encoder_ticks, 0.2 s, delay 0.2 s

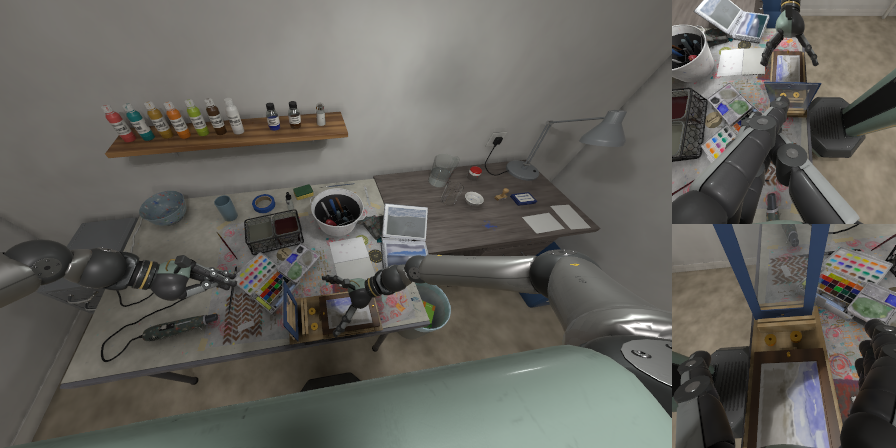R joints 44 45 -94 92 -20 14 121, 397 -37 121, 0 81 -59, 100 0 0, 126, tips 0 -89 137, 23 87 138, 0 87 139, -23 87 139. L joints 70 80 -93 115 -43 27 123, 411 235 324, 1 -73 -68, -100 4 -6, 0, tips 0 -22 143, 23 -3 154, 0 -32 158, -23 -10 156. Torso joints 908. Base. Head -9 52. Camera 129 -10 888, 61 -9 -78, -15 -99 0
2545,2561,973,3091,1817,2209,3426,126,0,-89,137,23,87,138,0,87,139,-23,87,139,2845,2957,987,3353,1558,2351,3443,0,0,-22,143,23,-3,154,0,-32,158,-23,-10,156,908,0,0,2048,1950,2634

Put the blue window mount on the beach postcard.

2456,2487,1011,2944,1914,2430,3382,126,0,-89,137,23,87,139,0,87,139,-23,87,139,2845,2957,987,3352,1558,2351,3443,0,0,-37,132,23,-9,156,0,-15,156,-23,-9,156,908,0,0,2048,1948,2634
